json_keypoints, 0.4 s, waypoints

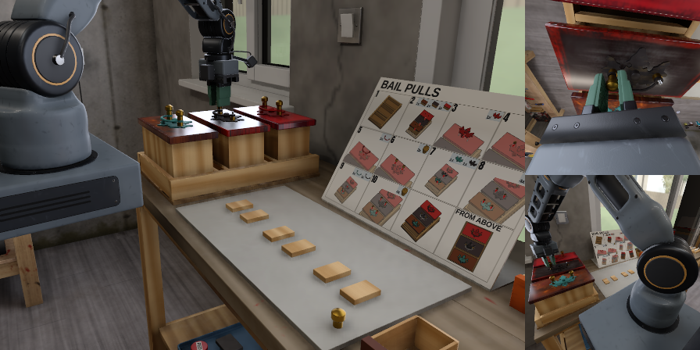R 521 203 189, 0 0 -100, 17 -99 0, 19. Base. Camera -81 -795 376, 56 76 -32, 80 -60 0
{"arm": {"points": [521.2, 203.2, 308.9, 518.1, 222.6, 188.9, 524.8, 184.3, 188.8]}, "base": [0.0, 0.0, 0.000]}

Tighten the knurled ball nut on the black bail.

{"arm": {"points": [521.5, 203.7, 308.7, 519.1, 213.5, 188.7, 523.7, 193.8, 188.7]}}
